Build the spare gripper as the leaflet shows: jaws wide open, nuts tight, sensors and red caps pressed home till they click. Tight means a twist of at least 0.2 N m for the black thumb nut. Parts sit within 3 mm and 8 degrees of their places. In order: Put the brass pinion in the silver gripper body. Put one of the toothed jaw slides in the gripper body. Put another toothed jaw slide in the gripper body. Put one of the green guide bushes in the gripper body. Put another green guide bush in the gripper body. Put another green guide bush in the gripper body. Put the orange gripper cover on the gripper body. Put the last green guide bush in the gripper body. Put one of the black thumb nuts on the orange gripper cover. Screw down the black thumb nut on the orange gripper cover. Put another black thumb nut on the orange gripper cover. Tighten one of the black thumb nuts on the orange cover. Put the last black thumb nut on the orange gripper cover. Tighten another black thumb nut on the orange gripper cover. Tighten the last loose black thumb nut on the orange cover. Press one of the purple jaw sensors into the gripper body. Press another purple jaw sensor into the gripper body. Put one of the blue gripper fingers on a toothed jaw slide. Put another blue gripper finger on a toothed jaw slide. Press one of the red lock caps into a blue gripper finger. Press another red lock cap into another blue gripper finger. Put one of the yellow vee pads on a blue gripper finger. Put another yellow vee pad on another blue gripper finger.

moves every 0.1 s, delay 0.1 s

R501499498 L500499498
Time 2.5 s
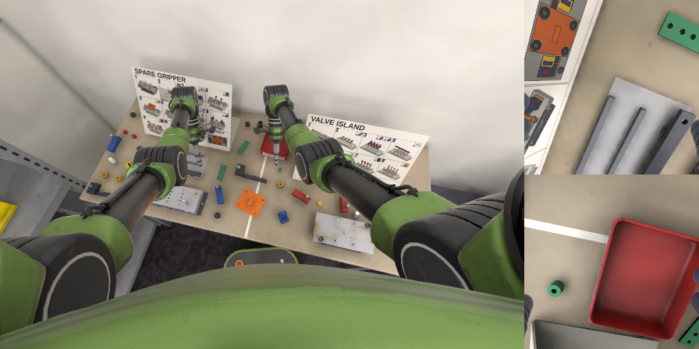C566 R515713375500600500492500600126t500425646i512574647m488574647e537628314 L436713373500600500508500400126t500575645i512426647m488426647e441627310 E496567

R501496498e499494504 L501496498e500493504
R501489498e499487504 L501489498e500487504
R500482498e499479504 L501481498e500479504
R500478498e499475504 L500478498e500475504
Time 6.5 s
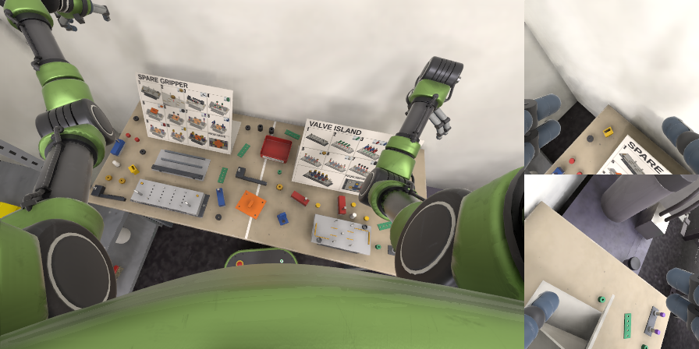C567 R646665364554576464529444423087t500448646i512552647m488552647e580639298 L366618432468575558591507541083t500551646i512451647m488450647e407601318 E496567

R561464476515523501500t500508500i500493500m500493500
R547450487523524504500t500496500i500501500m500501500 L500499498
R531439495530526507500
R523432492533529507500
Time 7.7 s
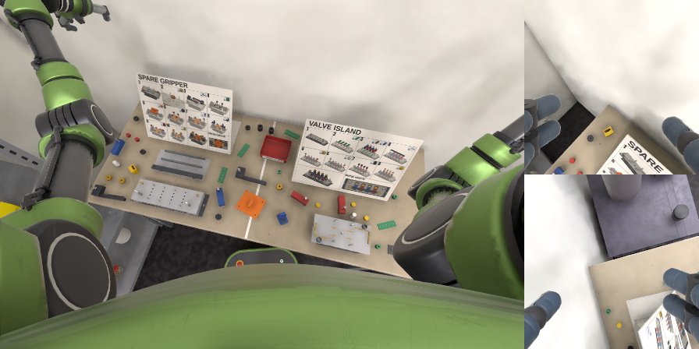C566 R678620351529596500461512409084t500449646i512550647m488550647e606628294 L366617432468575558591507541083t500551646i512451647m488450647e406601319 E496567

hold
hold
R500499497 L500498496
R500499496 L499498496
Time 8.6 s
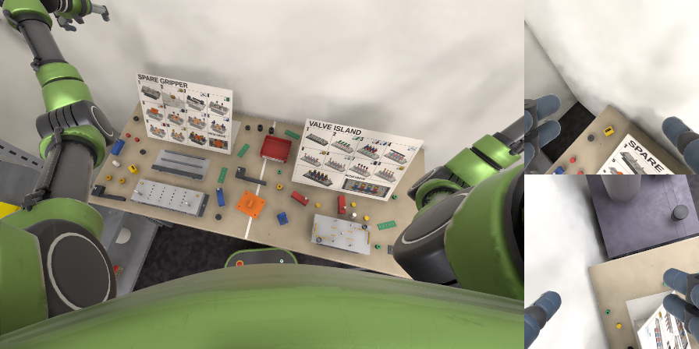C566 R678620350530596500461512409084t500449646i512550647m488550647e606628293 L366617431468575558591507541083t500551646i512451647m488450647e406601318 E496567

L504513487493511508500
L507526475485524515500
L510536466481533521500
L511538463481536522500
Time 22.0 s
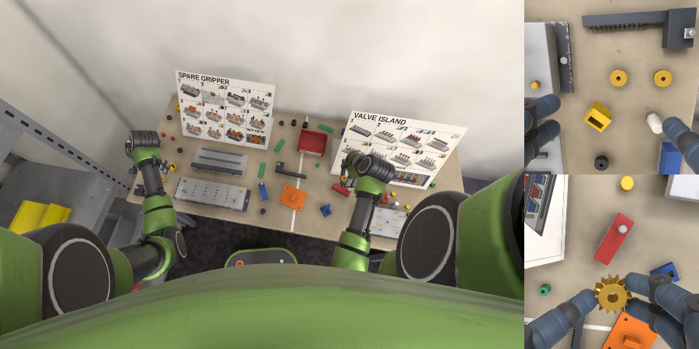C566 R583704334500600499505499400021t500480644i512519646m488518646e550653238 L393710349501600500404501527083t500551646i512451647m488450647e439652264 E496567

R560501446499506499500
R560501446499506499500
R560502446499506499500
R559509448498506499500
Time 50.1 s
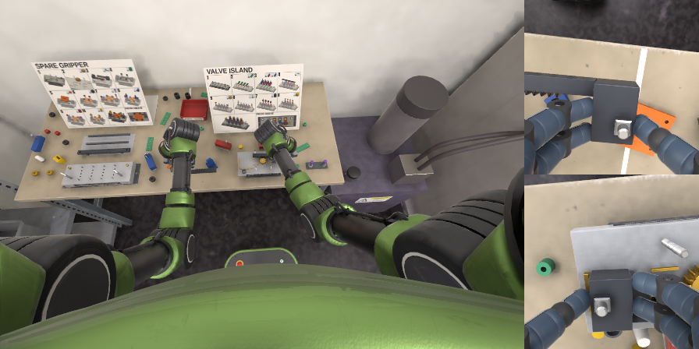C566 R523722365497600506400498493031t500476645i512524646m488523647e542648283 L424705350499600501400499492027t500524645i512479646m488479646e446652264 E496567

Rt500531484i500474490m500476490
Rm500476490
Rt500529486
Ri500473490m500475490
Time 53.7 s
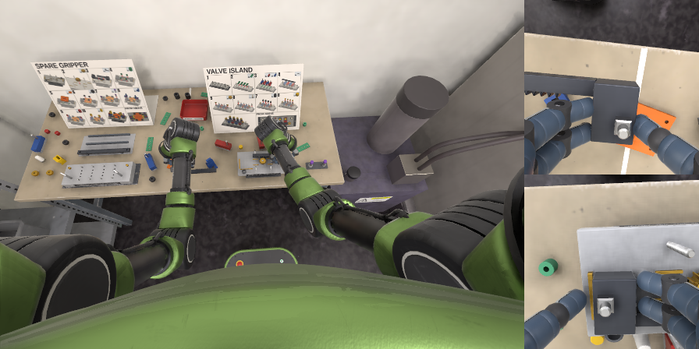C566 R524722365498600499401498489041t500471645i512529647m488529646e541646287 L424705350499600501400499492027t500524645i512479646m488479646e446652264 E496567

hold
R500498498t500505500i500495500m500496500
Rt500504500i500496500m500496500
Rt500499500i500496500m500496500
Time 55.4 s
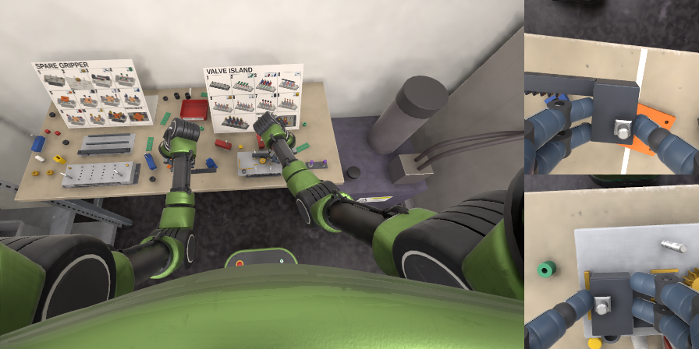C566 R523722366498600492401498489028t500478644i512523646m488521646e539644292 L424705350499600501400499492027t500524645i512479646m488479646e446652264 E496567

R501502499
R501502497
R501502496
R501502494500499499500
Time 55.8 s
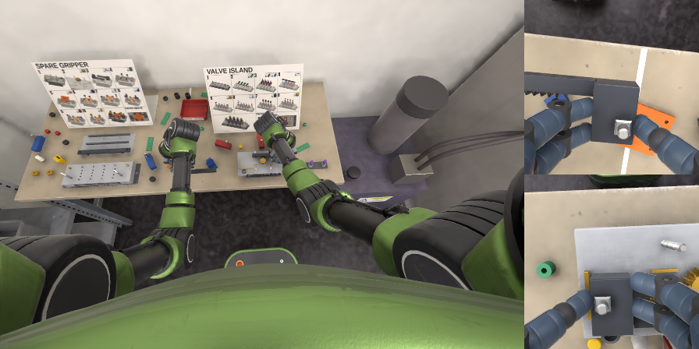C566 R523722366498600491401497489028t500478644i512523646m488521646e539644292 L424705350499600501400499492027t500524645i512479646m488479646e446652265 E496567

R502502493
R502502493
R503502494499499500500
R503501498
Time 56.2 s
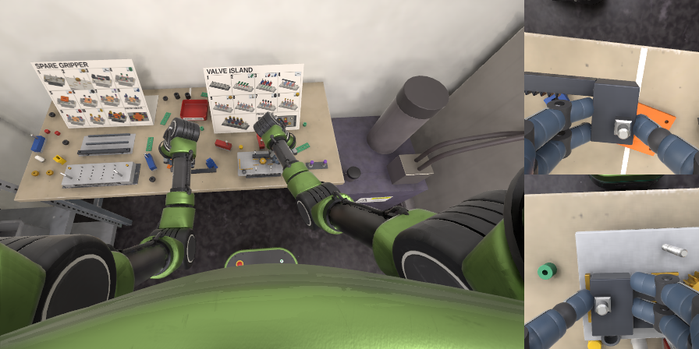C566 R523722365499600492401498488028t500478644i512523646m488521646e540645290 L424705350499600501400499492027t500524645i512479646m488479646e446652264 E496567

R503500501499498500500t500522491i500480493m500481493
Rt500508497i500493498m500493498
Rt500499500i500501500m500501500
Rt500498500i500502500m500502500
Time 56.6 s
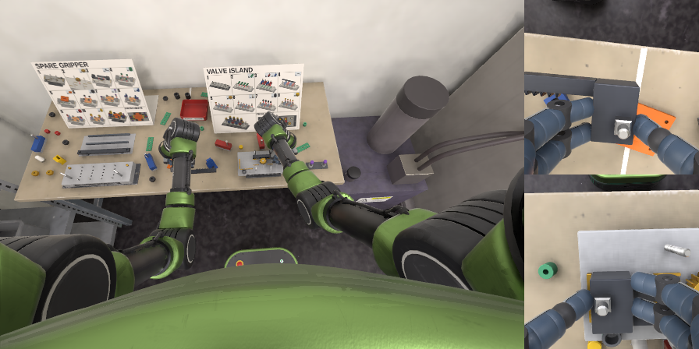C566 R524722365499600490401497487030t500476644i512524646m488523646e540644291 L424705350499600501400499492027t500524645i512479646m488479646e446652264 E496567

Rt500497500i500503500m500503500
R501500499t500497500i500503500
Rm500502500
Rt500499500i500501500
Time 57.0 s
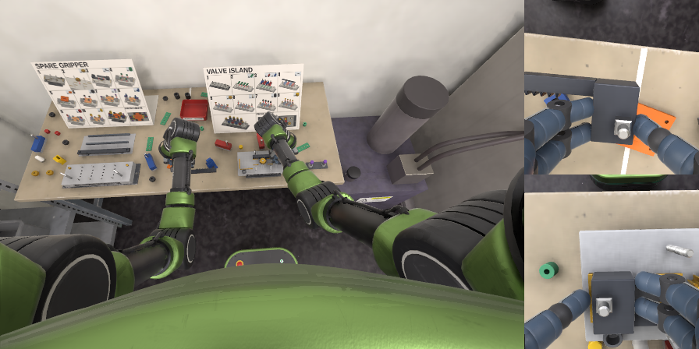C566 R524722365499600490401498486036t500473644i512528646m488526646e540644291 L424705350499600501400499492027t500524645i512479646m488479646e446652264 E496567

Rm500502500
Rt500498501m500502500
Ri500501500m500502500
Rt500498501
hold
Rt500499500
R501496499
R501481499500499500500m500501500
R502464499501496500500
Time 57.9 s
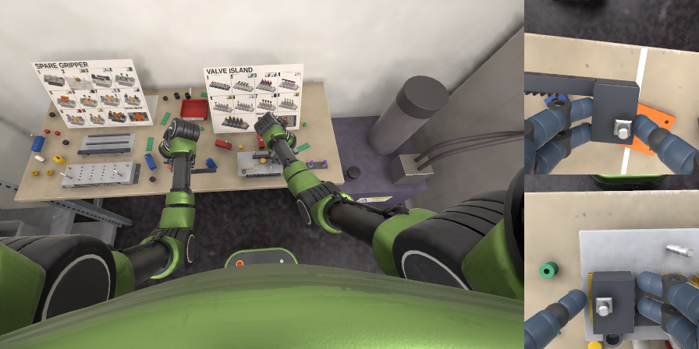C566 R524722365499600490401498486041t500471645i512529646m488528646e540644291 L424705350499600501400499492027t500524645i512479646m488479646e446652264 E496567

R508458499502484501500t500504500i500497500m500498500
R515463498502471502500t500503500
R526474497503462503500t500504499i500496499m500497499
R534485498503458503500t500511497i500491498m500491498
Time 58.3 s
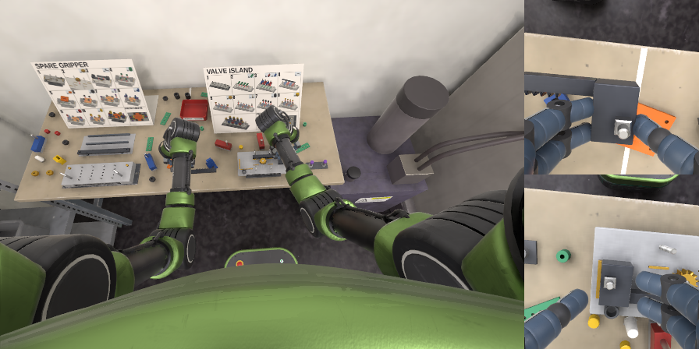C566 R527709366499600492406496465037t500473645i512527646m488527646e545649282 L424705350499600500400500492027t500524645i512479646m488479646e446652264 E496567

R537500498504457502500t500501500i500499500m500499500
R535512499504457501500t500506499i500496500m500496500
R528524499504457501500t500496502i500501502m500501502
R519532499505458501500t500502500i500498500m500499500
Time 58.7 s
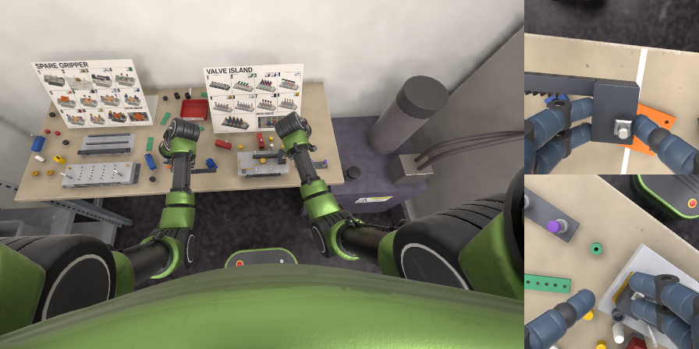C566 R537708366499600495431496427028t500478644i512523646m488523645e550652273 L424705350499600501400499492027t500524645i512479646m488479646e445652264 E496567

R511536499505462500500t500497502i500501501m500501501
R506536498504468500500t500498501i500501500
R503525498503479500500
R501513498
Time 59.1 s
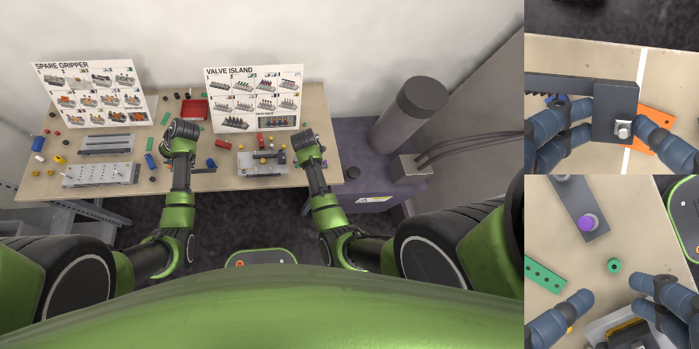C566 R542720366500600499472499404029t500477645i512523647m488523646e554653265 L424705350499600501400499492027t500524645i512479646m488479646e445652264 E496567

hold
hold
R500500499
R500501499
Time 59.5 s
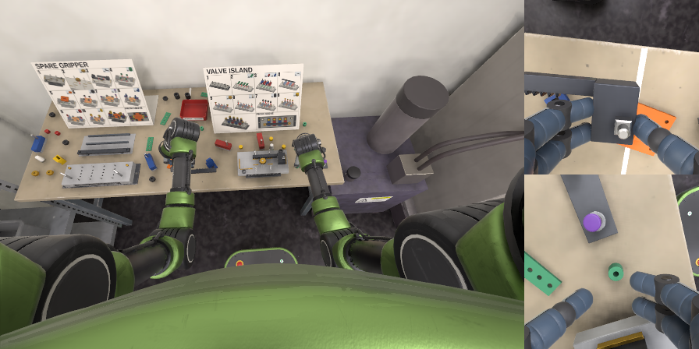C566 R542724366500600500481500402031t500476646i512523647m488524647e554654264 L424705350499600501400499492027t500524645i512479646m488479646e446652264 E496567

R499510498
R499520497499499500500
R499529497
R500531498
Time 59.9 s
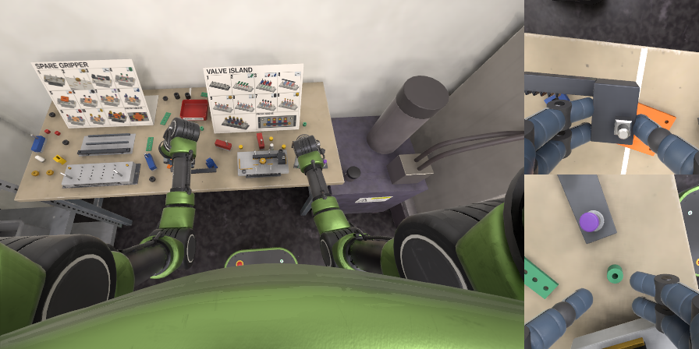C566 R542728365500600500481500402031t500476646i512523647m488524647e554653265 L424705350499600501400499492027t500524645i512479646m488479646e446652264 E496567

R500525499
R500517499
R500509499
hold
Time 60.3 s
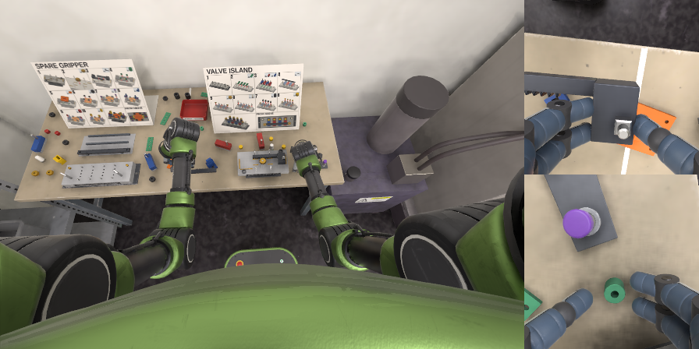C566 R542736365500600499482499402031t500476646i512523647m488524647e554653267 L424705350499600501400499492027t500524645i512479646m488479646e446652264 E496567

R500501499
hold
hold
Rt500504500i500496500m500496500
Rt500505500i500495500m500495500
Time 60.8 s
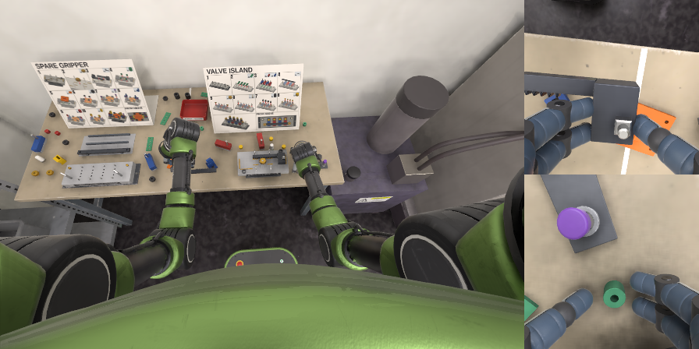C566 R542737365500600499482499402031t500476646i512523647m488524647e554653268 L424705350499600501400499492027t500524645i512479646m488479646e446652264 E496567

Rt500505500i500495500m500495500
Rt500505500i500495500m500495500
Rt500505500i500495500m500495500
Rt500505500i500495500m500495500
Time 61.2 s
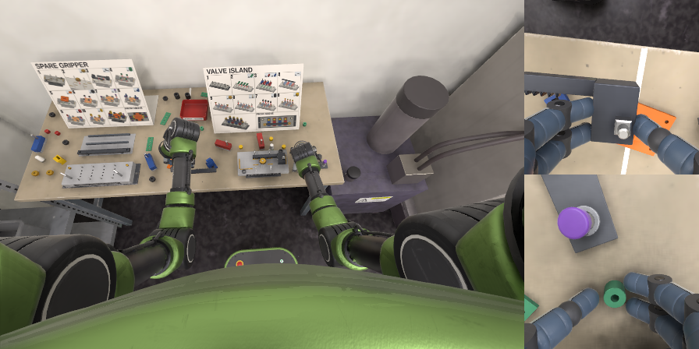C566 R542737365500600499482499402017t500482646i512517647m488517647e554653268 L424705350499600501400499492027t500524645i512479646m488479646e446652264 E496567

Rt500505500i500495500m500495500
Rt500505500i500495500m500495500
Rt500505500i500495500m500495500
Rt500501500i500499500m500497500
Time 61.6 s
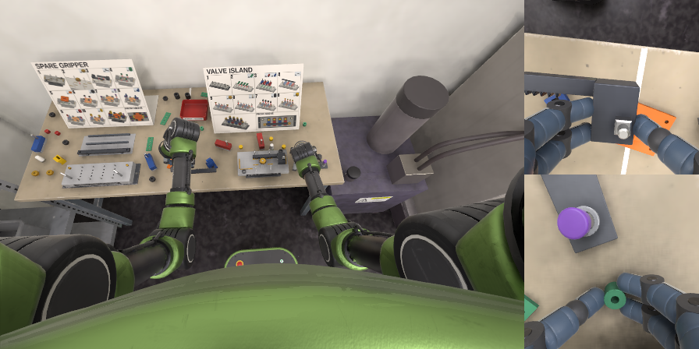C566 R542737365500600499482500402009t500487646i512513647m488513647e554653268 L424705350499600501400499492027t500524645i512479646m488479646e446652264 E496567

Rt500505497i500496498m500496498
Rt500510495i500493496m500493496
Rt500514493i500490495m500490495
Ri500491496
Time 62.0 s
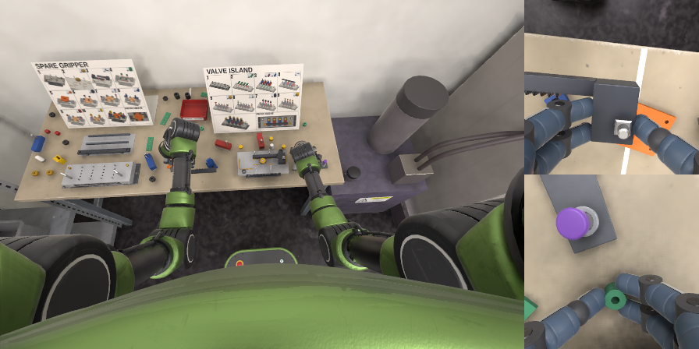C566 R542737365500600499482499402006t500488645i512511646m488512646e554653268 L424705350499600501400499492027t500524645i512479646m488479646e446652264 E496567

Rt500512495
Rt500511496
hold
hold
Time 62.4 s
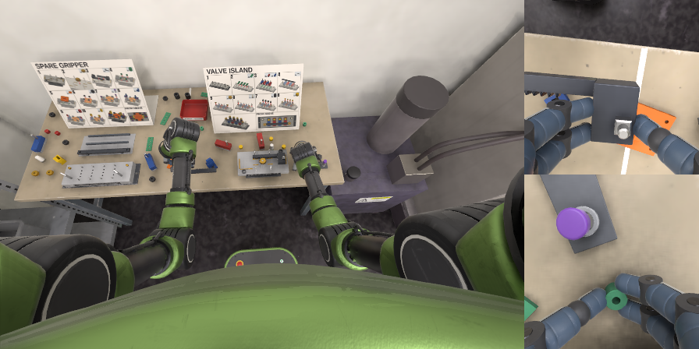C566 R542737365500600499482499402006t500489645i512511646m488511646e554653268 L424705350499600501400499492027t500524645i512479646m488479646e446652264 E496567

R501486499 L526495505499500499500
R501472499 L552492511499500498500
R501453499 L574490516498500497500
R501441499 L581491517498500496500
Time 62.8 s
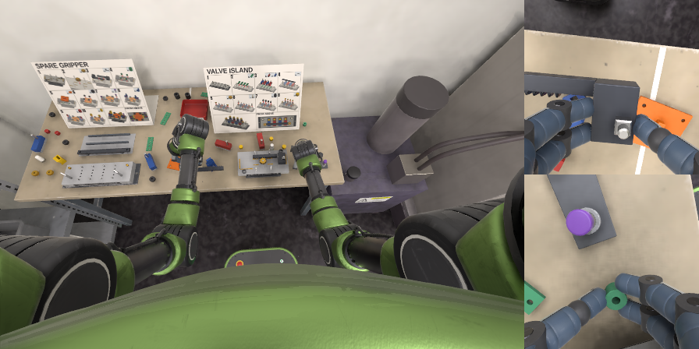C566 R542729365500600500482500402006t500489645i512511646m488511646e554653265 L438704353501600500400501492027t500524645i512479646m488479646e449651268 E496567

R501438499 L583492518498500496500
R500445498 L582494518498500495500
R500463498 L581500517498501495500
L576510516498501495500
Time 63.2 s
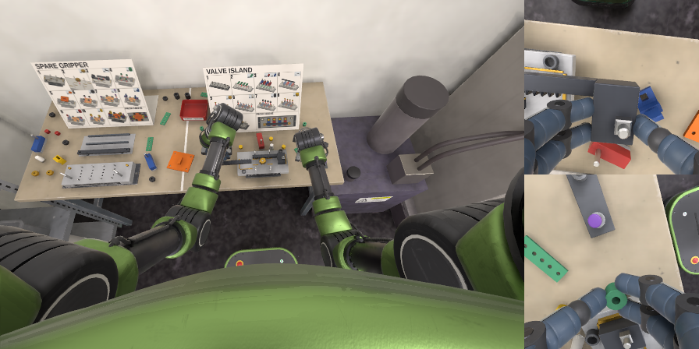C566 R542712365500600500482500402006t500489645i512511646m488511646e554654263 L463703359504600498400504492027t500524645i512479646m488479646e454648277 E496567

L555527511498500496500
L532539506
L513532501499500498500
R499499499 L503516499
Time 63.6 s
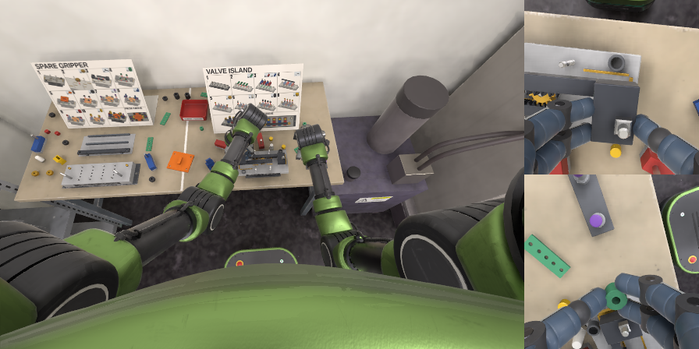C566 R542709365500600499482499402006t500489645i512511646m488511646e554654262 L481713363507600495401507492027t500524645i512479646m488480646e462642286 E496567

Li500526487m500525489
hold
hold
hold
